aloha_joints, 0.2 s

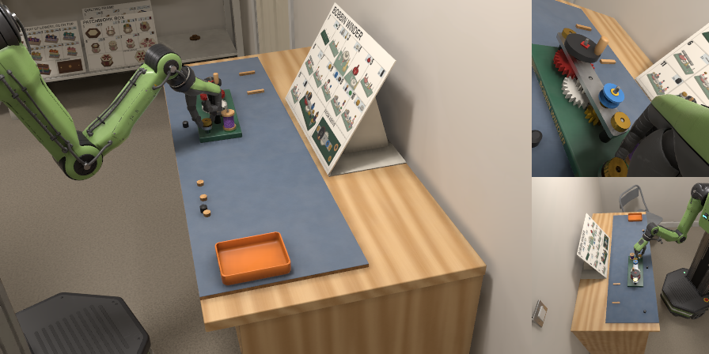R joints 14 -5 115 -93 -10, 520 -124 62, 0 -3 -100, 99 16 0, 12, tips 16 28 124, 15 65 125, 7 45 69, -10 41 62. Torso joints 700. Base. Camera -99 -1353 780, 45 70 -55, 82 -57 -6
[0.242, -0.081, 2.013, -1.615, -0.173, 0.13, 0.016, 0.028, 0.124, 0.015, 0.065, 0.125, 0.007, 0.045, 0.069, -0.010, 0.041, 0.062, 0.700, 0.000, 0.000, 0.000]

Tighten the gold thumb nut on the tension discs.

[0.242, -0.080, 2.014, -1.616, -0.173, 0.16, 0.011, 0.026, 0.124, 0.020, 0.067, 0.125, 0.007, 0.045, 0.069, -0.010, 0.041, 0.062, 0.700, 0.000, 0.000, 0.000]
